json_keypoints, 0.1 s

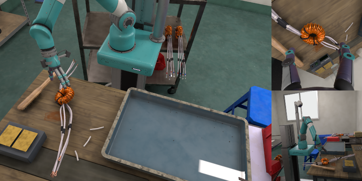R 391 -186 118, 26 26 -93, 39 86 34, 106, tips 0 -63 122, 10 62 123, -10 62 123. Camera 931 259 839, -64 -11 -76, -26 96 8
{"arm": {"points": [360.0, -217.2, 230.0, 367.0, -240.2, 96.6, 415.6, -132.5, 140.0], "thumb": [0.0, -63.5, 122.3], "index": [9.7, 62.4, 123.3], "middle": [-9.7, 62.4, 123.3]}}

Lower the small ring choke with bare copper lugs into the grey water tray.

{"arm": {"points": [360.6, -221.0, 221.1, 369.7, -250.3, 89.1, 412.4, -138.2, 127.2], "index": [9.7, 62.3, 123.3], "middle": [-9.7, 62.3, 123.3]}}
